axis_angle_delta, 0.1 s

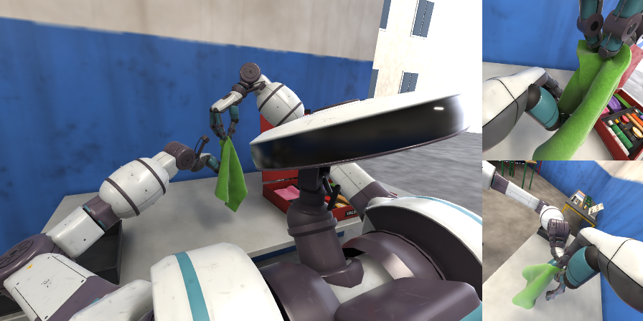R 756 -68 1208, 0 0 -100, -3 100 0, 3, tips 25 37 153, 31 60 154, 5 59 154. L 779 -87 1039, -11 -78 -62, -99 14 0, 31, tips 22 -32 153, 30 -83 155, 6 -84 154. Base. Camera -69 235 1361, 87 -40 -28, -41 -91 2

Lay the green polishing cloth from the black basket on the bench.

right position: 0.0 0.0 0.0; gripper: 0.0; thumb: -0.2 1.5 -0.4; index: -0.1 -0.9 -0.4; middle: 0.1 -0.4 -0.2
left position: -0.2 0.0 0.0; gripper: 2.4; thumb: 0.0 -0.3 0.0; index: 0.0 0.6 0.0; middle: 0.0 0.5 0.0
base: 0.0 0.0 0.0
